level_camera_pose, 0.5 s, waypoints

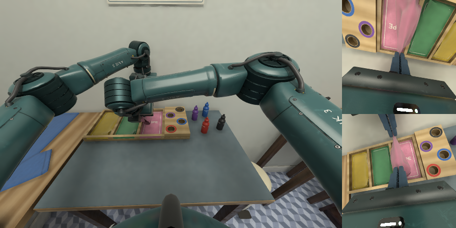R -115 276 364, -2 75 66, 100 0 2, 3. L -117 277 488, 0 100 4, -100 0 -1, 2. Base. Head 0 37. Camera 395, 0 60 80, 100 0 0
R471569341498575566600500502003 L471569372500600504400500499002 B500500500 E500500

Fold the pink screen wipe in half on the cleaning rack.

R474565339499573568600500502000 L474562370500600507400500498001
